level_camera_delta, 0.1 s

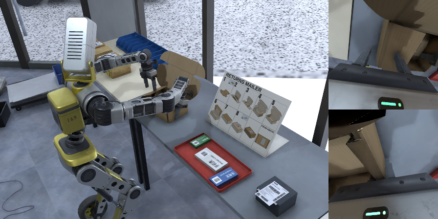R -18 1124 1565, -26 94 -23, 66 0 -75, 12. L -156 1033 1755, 7 100 -7, 66 -10 -74, 65. Base. Camera 1948, -4 57 82, 100 7 0

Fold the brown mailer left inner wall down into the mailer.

R499505499498500502491 L506513495506500506505 B500500500
